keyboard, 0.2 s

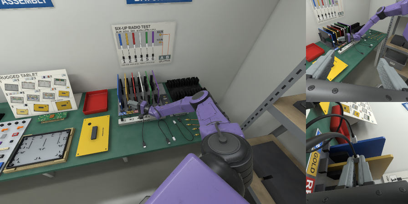R -160 641 591, -91 -1 41, 0 -100 0, 12. L -385 347 22, 62 29 73, 72 18 -67, 94. Base. Head -42 47. Camera 1535, 0 73 68, 100 0 0

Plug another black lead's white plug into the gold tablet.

R> d1 s5 x12
